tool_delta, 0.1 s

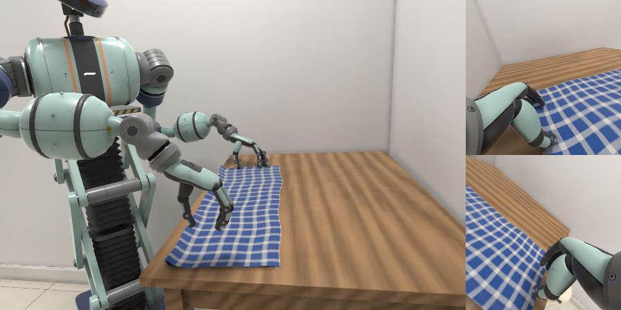R -76 282 589, -1 100 -1, 100 1 -3, 39, tips 15 20 124, 21 74 126, 4 74 125, -12 74 121. L 30 350 1184, 0 90 -44, -99 6 12, 76, tips 17 -12 124, 21 -89 126, 4 -116 124, -11 -107 121. Camera 1117, -2 25 97, 100 8 0

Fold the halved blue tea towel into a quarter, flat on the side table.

R500501500500500500501t500500500i500500500m500500500 L499501504499500499500t499500500i500500500m500501500r494502502
